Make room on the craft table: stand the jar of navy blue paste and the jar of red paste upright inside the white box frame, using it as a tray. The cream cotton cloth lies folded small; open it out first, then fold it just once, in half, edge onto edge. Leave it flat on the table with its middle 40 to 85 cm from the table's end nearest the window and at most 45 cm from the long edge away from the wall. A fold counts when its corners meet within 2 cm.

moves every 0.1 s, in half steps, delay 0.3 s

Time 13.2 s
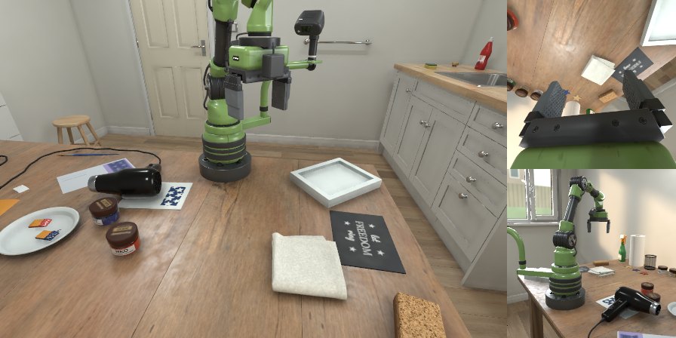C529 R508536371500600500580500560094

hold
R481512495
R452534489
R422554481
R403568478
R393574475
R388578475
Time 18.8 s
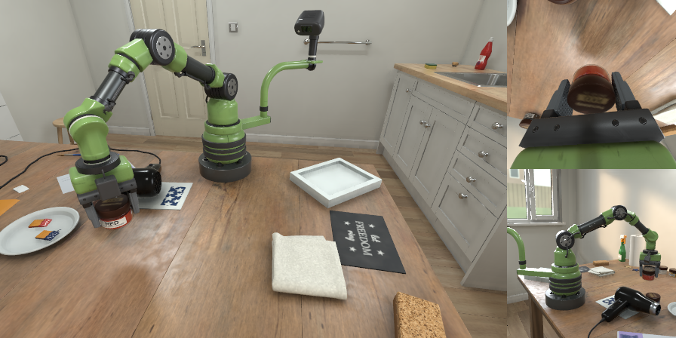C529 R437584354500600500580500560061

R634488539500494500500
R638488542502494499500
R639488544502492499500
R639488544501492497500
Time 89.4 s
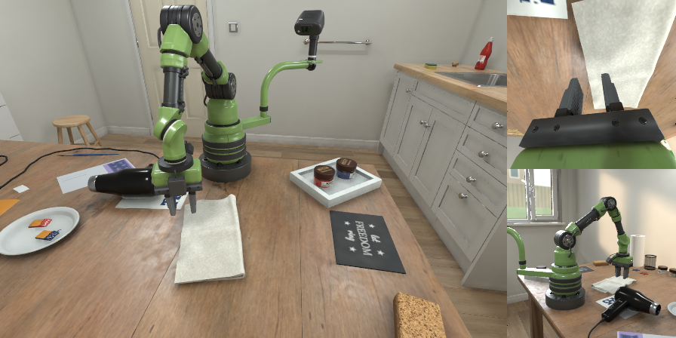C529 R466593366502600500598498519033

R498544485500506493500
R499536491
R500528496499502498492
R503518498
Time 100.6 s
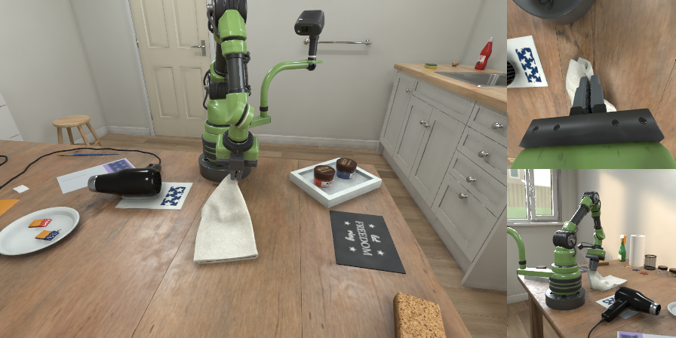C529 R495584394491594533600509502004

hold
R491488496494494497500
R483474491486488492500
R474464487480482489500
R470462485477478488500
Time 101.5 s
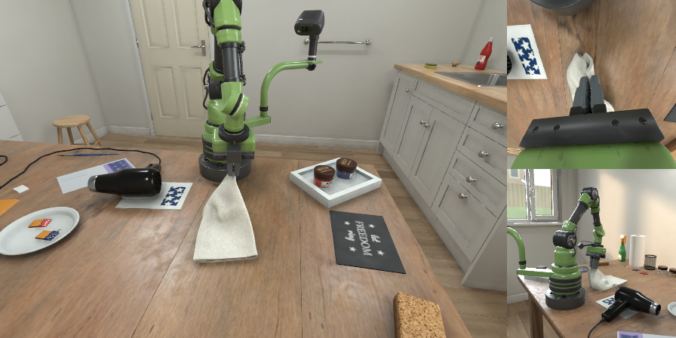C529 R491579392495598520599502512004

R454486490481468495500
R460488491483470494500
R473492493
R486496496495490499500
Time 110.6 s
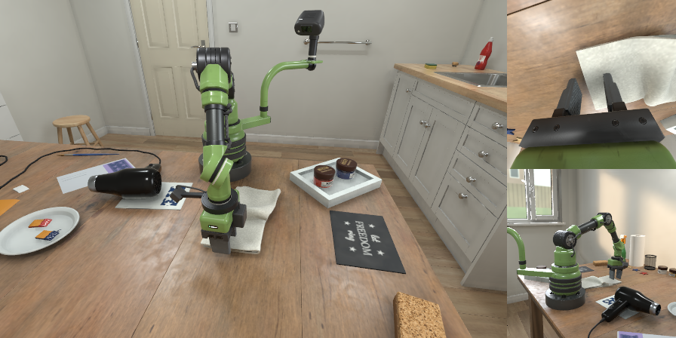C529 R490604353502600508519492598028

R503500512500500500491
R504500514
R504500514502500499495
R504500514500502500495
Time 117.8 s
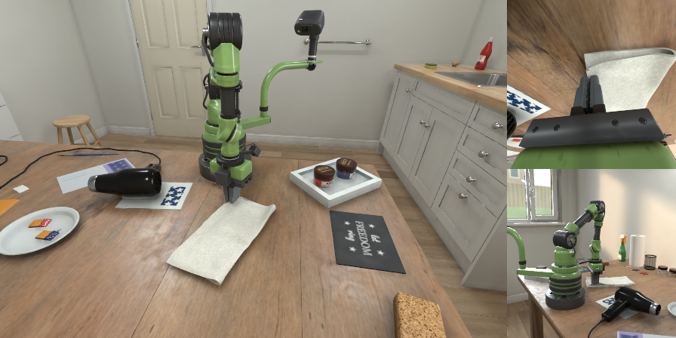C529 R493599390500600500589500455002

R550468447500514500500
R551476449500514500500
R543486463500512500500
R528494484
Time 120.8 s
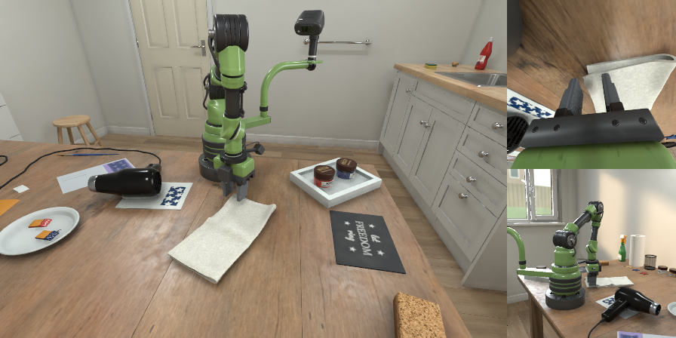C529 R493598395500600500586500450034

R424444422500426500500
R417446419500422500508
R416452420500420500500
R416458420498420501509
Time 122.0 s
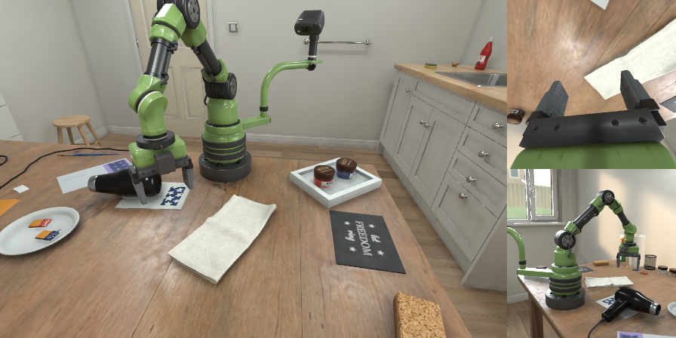C529 R456577360500600500577499564087

R456506465498460501500
hold
hold
R497502499501498502500
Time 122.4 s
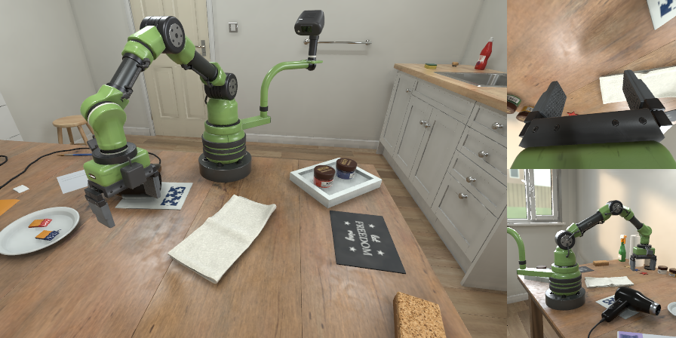C529 R443579350501600500545500589094

R499500498
hold
hold
R500500500
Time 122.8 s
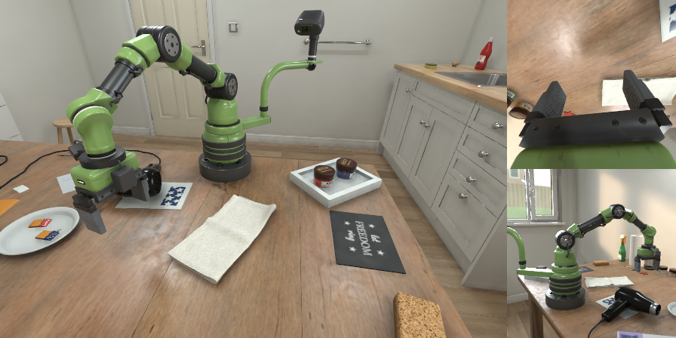C529 R441579349500600500540500592094

R506508499496500493500
R520522498492500482500
R532538495487500470500
R539546496482500462500
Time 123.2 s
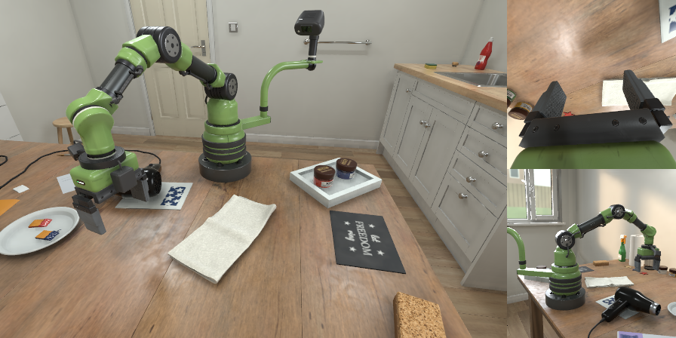C529 R442580349501600500540500592094

R544550495480500458500
R545550494479500457500
R544550495480500458500
R541546495481500460500
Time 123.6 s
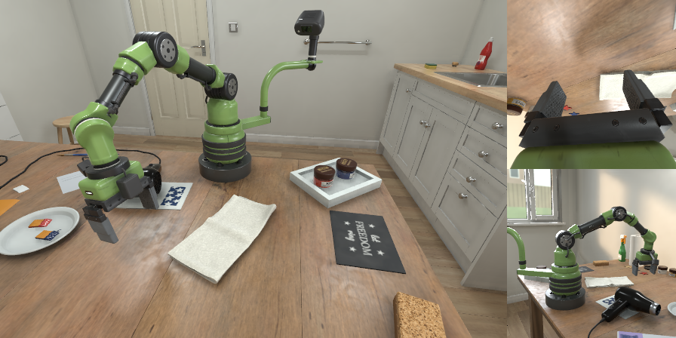C529 R448587348521597491540500592094

R532534495486502469500
R519520496
R508506498496500493500
hold
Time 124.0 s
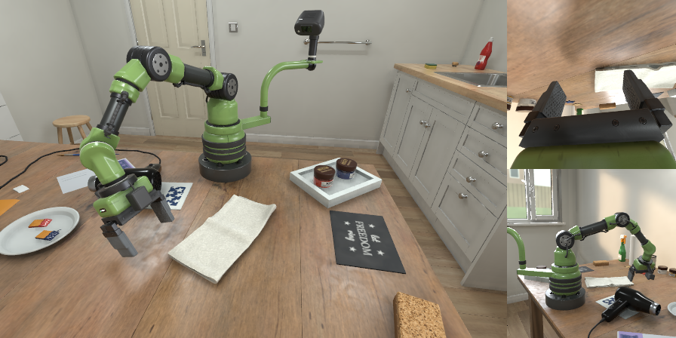C529 R455595347543588481540500592094

R500500500
hold
R498496501501502502500
R490472503506504510500
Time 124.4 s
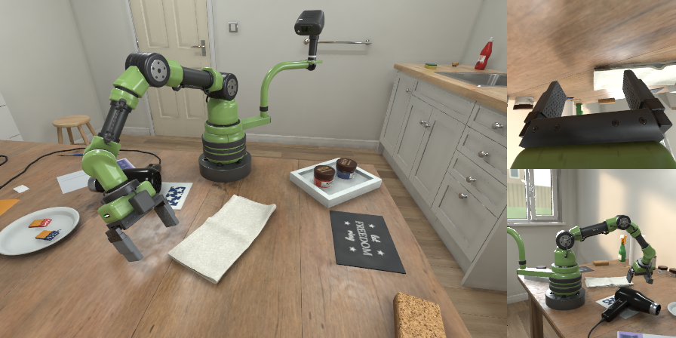C529 R456596347546587480540500592094

R479444508510506522500
R468416509515508530500
R462400511519510536500
R462398511520510537500
R467410510517510534500
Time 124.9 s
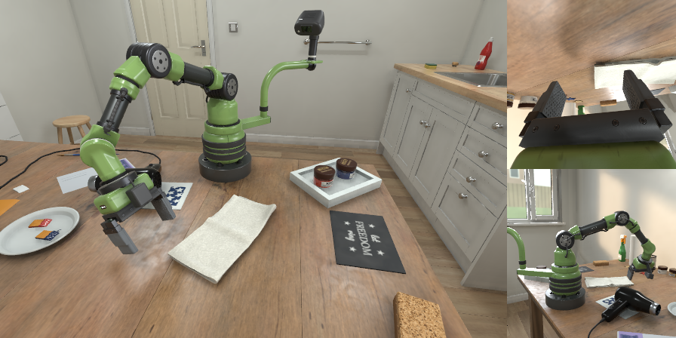C529 R453588348536592483543500590094

R478440506511506523500
hold
R497492502
hold
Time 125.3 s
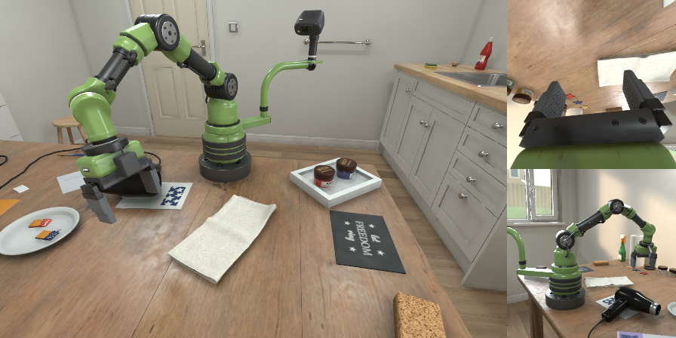C529 R447572350517598491548500588094

hold
hold
hold
hold
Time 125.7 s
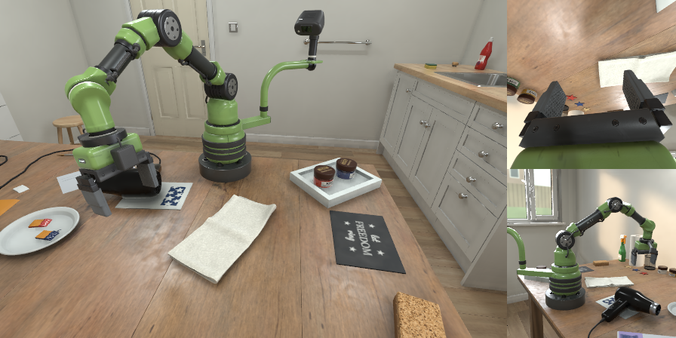C529 R447571350515599491548500588094

hold
hold
hold
hold
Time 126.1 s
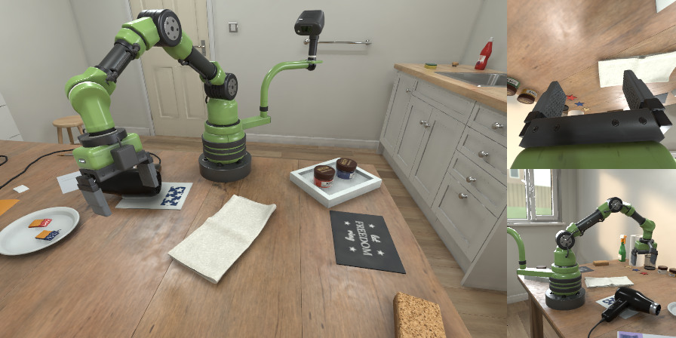C529 R447571350515599491548500588094

hold
hold
hold
hold
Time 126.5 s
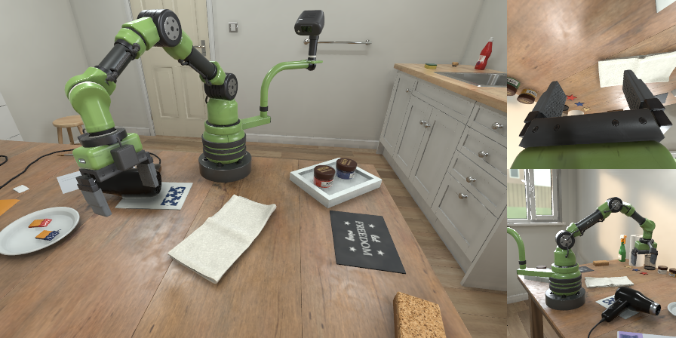C529 R447571350515599491548500588094

done
